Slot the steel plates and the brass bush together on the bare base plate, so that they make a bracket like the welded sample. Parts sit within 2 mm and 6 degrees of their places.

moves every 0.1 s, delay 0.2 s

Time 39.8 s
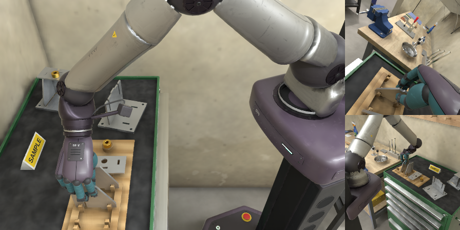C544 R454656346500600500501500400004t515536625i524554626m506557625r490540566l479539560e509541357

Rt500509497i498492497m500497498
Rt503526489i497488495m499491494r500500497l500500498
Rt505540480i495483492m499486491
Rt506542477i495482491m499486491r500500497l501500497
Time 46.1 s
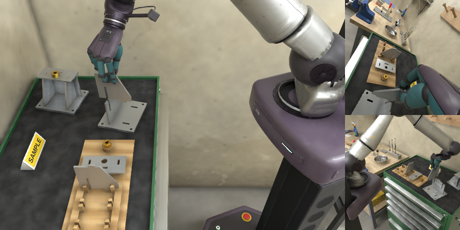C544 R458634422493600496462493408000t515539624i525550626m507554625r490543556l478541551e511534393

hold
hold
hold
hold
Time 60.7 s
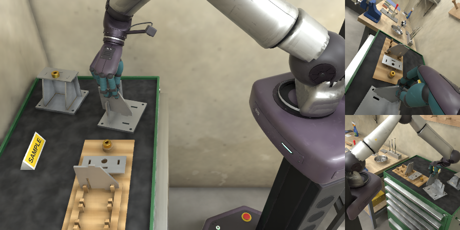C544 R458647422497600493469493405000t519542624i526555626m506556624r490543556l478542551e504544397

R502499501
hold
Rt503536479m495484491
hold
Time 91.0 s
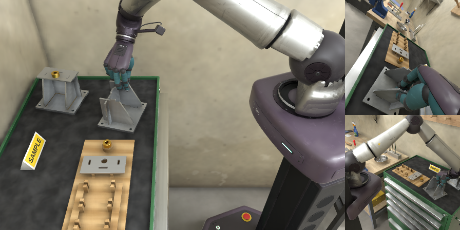C544 R462657441495600495472494404000t516537624i525550626m506551625r490543556l478542551e502554410

hold
hold
R502500499500500501500
R501500499499499501500
R501501499
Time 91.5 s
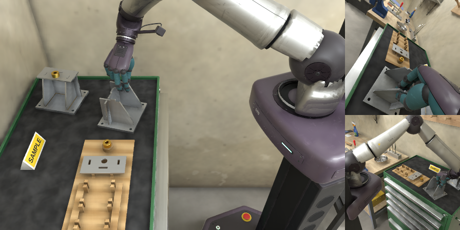C544 R463657441495600495472493404000t516537624i525550626m506551625r490543556l478542551e502554410

R501502499
R501503499
hold
R501501499500500501500
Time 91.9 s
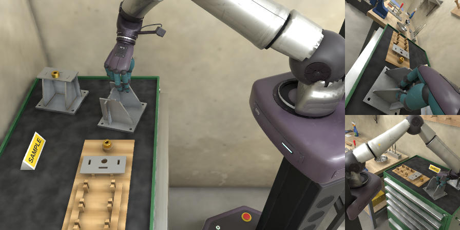C544 R463658441495600494473492404000t516537624i525550626m506551625r490543556l478542551e502555411

hold
hold
hold
Rt505528487i494484492m498488492
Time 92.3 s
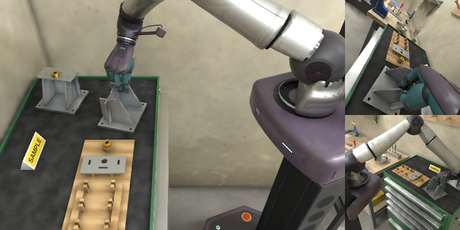C544 R463658441494600494473492404000t516537624i525550626m506551625r490543556l478542551e502555411

R502500499t502510497i498494498m499496498
R502497499t500499500i500501500m500501500
R503493499t499497500i500503500m499503500e504494502
R503486499t500496500i500505500m499505500
R504478500t500486499i500522499m499519500r500498504l500499504
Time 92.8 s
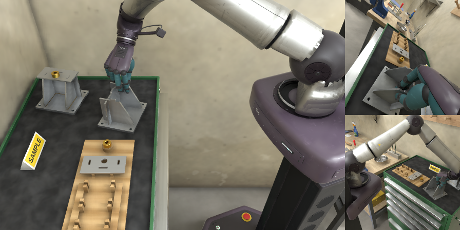C544 R462658441494600494473492404002t516534624i525550626m507552625r490543556l478542551e502555411

R503470501t499481499i500529498m499520500r500499504l500499503
R502468500t499488500i500521498r500498507l501498506
R501475500t499498500i499508499r500499504l500500503
Ri499499501r500500504l500500503
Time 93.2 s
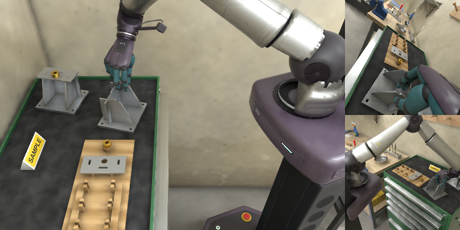C544 R463652441494600494473492404037t516519624i524571625m506570625r490542559l478541554e505550410

Rr500500502l500500502
Ri500498500r500500502
Ri500499500r500500502
Rr500500502l501500501
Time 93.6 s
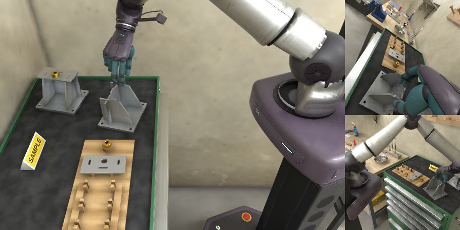C544 R463647441494600494473492404038t515520624i524574625m506573625r490541564l478540558e505548409

R501498498t500493500i500507500m500507500r500499501
R500496490500499500500t500485500i500515500m500515500
R499494480500497499500l500499501
R497492467501495499500
R495493456502493499500t500497500
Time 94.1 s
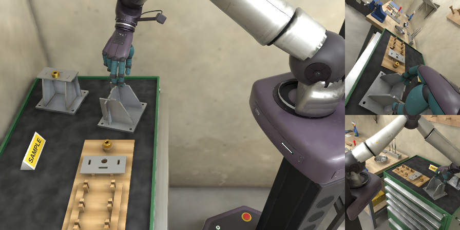C544 R463646439494600493474492404062t515508624i524586626m506586625r490540566l479539559e505547408

R494496448502492499500
R495499445502492498500
R495503445502491498500
R495506445502491498500
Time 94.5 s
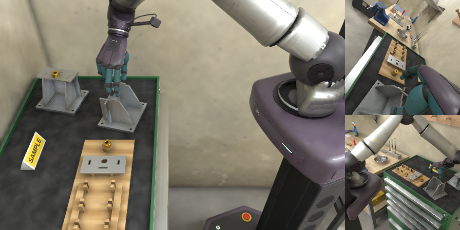C544 R460645425496600495481494402068t515505624i524588625m506588625r490540566l479539560e505543398

R494508445502491499500
R493509445502492499500
R493510446502493499500
R494512447502494499500
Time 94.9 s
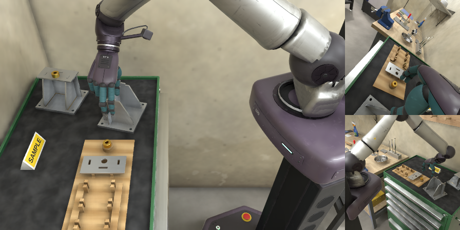C544 R458647408498600497491497400068t515505624i524588625m506588625r490540566l479539560e505541388

R494516446502494499500
R494520446501494500500
R495525448501495500500
R496529454501496500500
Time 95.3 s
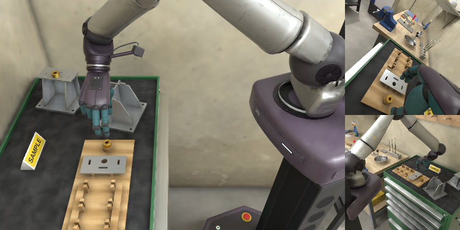C544 R455652391500600499497499400068t515505624i524588625m506588625r490540566l479539560e504542378

R498533465e490517487
R499533478
R500530489500499500500
R500525496
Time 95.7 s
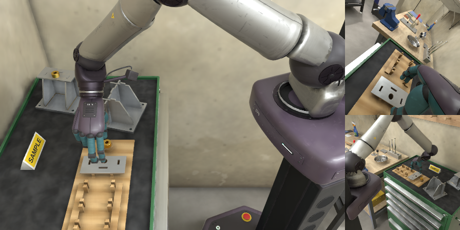C544 R454660379500600500501500400068t515505624i524588625m506588625r490540566l479539560e502546373

R500516498
hold
hold
hold
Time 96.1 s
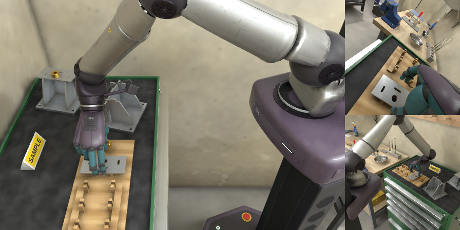C544 R454668377500600500501500400068t515505624i524588625m506588625r490540566l479539560e499551373

hold
hold
hold
R501500502
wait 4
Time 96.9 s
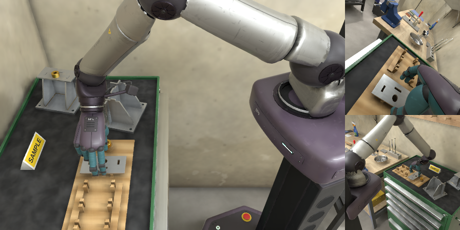C544 R454669378500600500501500400068t515505624i524588625m506588625r490540566l479539560e499552373

R501505500
R501510500
R501514500
R501514500
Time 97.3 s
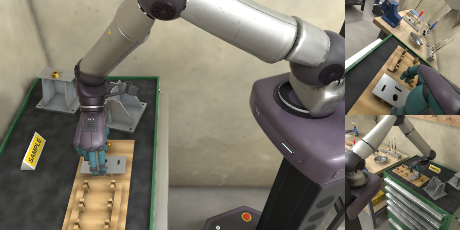C544 R454669378500600500501500400068t515505624i524588625m506588625r490540566l479539560e498552373

R500511500
R500507500
R500504500
hold
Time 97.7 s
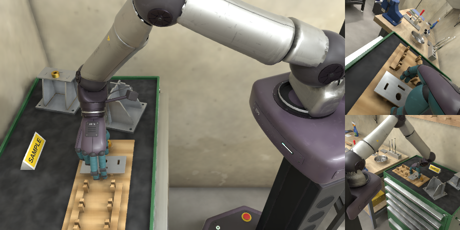C544 R453674378500600500501500400068t515505624i524588625m506588625r490540566l479539560e497555374

hold
hold
Rt500507500i500495500m500495500
hold
Ri500495500m500495500
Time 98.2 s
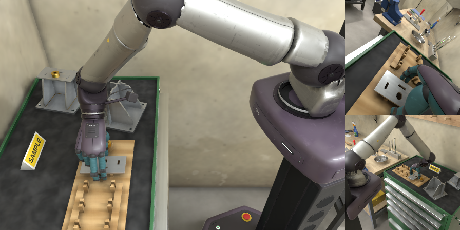C544 R453674378500600500501500400068t515505624i524588625m506588625r490540566l479539560e496556374

Rt500505500i500495500m500495500
Rt500499500i500495500m500495500
Rt500500501i500499500m500500501
Rt501516499i499494500m500494499r500500499l500501499
Rt502533494i499487499m500487497r500500497l501500497
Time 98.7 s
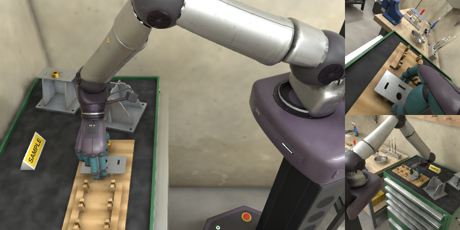C544 R453674378500600500501500400056t515510624i524581625m506581625r490540566l479539560e496556374

Rt504543487i498480496m499480494
Rt503541488r500500497l501501497
Rt504537487i498475494m499481494r500500497l501501497
Rt503525490i499479495m500488497r500500497
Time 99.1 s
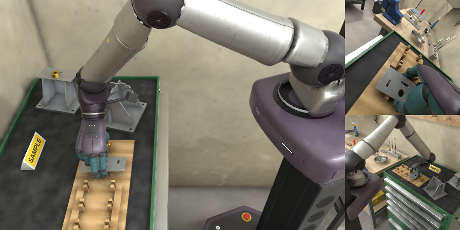C544 R453674378500600500501500400019t515534621i523570623m506565621r490540563l479539557e496556374

Rt504527489m500491499r500500497l500500498
Rt504528487i499490498m500492499r500501497l500500498
Rt503523489i500497501m499486495l500500498
Rt502520490i499496500m499482492l500501498
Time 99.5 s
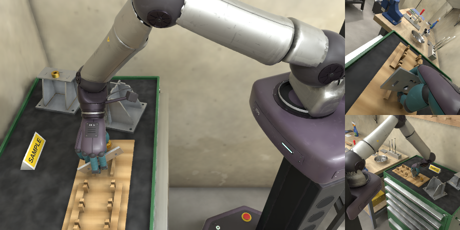C544 R453674378500600500501500400000t516544619i522552620m506561622r490540558l479540553e497556374

Rt502512495i499491498m499482492r500502499
Rt503513495i498490496m500481491
R501497501t504514494i499490497m502483492l500501499
Rt505517492i499491496m503482490r499502501
